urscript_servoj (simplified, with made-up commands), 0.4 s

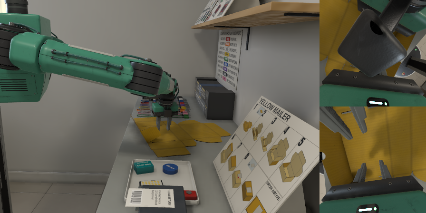R joints 79 20 -97 83 86 -67 -28, 624 -13 47, 0 20 -98, 100 1 1, 38. L joints 64 31 -72 93 78 -80 -17, 607 75 90, 0 -31 -95, -96 -25 8, 18. Torso joints 651. Base. Camera 278 -1143 457, 27 93 -25, 96 -27 3
right: servoj([1.3782, 0.3569, -1.7006, 1.4495, 1.4995, -1.1707, -0.4875])
right: rq_move(168)
left: servoj([1.1208, 0.5462, -1.2520, 1.6313, 1.3607, -1.3903, -0.3043])
left: rq_move(214)
set_torso([0.651])
set_base([0.000, 0.000, 0.0000])

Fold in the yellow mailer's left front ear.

right: servoj([1.3566, 0.3060, -1.6647, 1.3074, 1.5452, -1.1638, -0.5880])
right: rq_move(98)
left: servoj([1.1010, 0.7383, -1.2174, 1.8612, 1.3693, -1.4532, 0.2224])
left: rq_move(237)
set_torso([0.652])
set_base([0.000, 0.000, 0.0001])
